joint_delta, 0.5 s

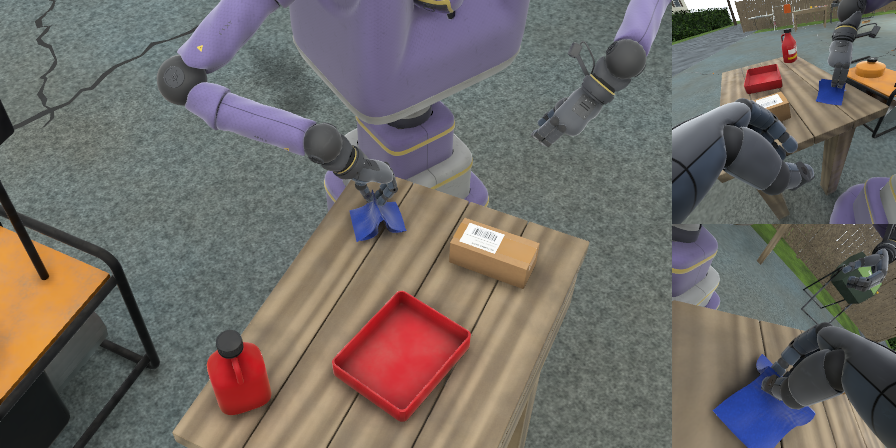R joints -8 62 -21 122 70 -50 -49, 302 -276 855, 11 -4 -99, 24 97 -2, 1, tips 27 31 105, 26 48 106, 7 48 106. L joints 61 34 -77 94 98 -52 -7, 410 45 939, -45 -23 -86, -48 88 1, 20, tips 27 -16 106, 26 -52 107, 7 -52 107. Torso joints 409. Camera 1289 -881 2112, -58 30 -75, 52 85 -6

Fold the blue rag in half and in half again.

R501510508512507495511499t501509497i500495498m500495498 L500500500500500500500501t500500500i500499500m500499500
